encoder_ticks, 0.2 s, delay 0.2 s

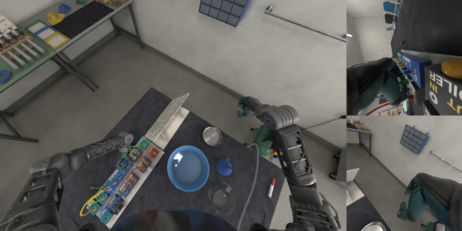R joints -7 45 6 127 34 -78 39, 469 -348 381, 4 16 -99, 97 -24 0, 12, tips 17 28 107, 17 66 107, 7 44 74, -10 41 66. L joints 32 44 -90 74 85 -101 135, 163 315 82, -72 -44 -53, 52 -85 0, 3, tips 17 -34 106, 18 -58 108, 7 -46 62, -11 -44 55. Torso joints 559. Base. Head 0 69. Camera 216 0 948, 36 0 -93, 0 -100 0
1968,2555,2115,3497,2438,1160,2495,12,17,28,107,17,66,107,7,44,74,-10,41,66,2417,2551,1030,2885,3015,898,3578,3,17,-34,106,18,-58,108,7,-46,62,-11,-44,55,559,0,0,2048,2048,2830

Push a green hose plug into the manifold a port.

1968,2555,2115,3497,2437,1160,2495,12,17,28,107,17,66,107,7,44,74,-10,41,65,2410,2548,1027,2869,3010,908,3567,0,18,-42,102,20,-49,104,7,-46,62,-11,-44,55,559,0,0,2048,2048,2830
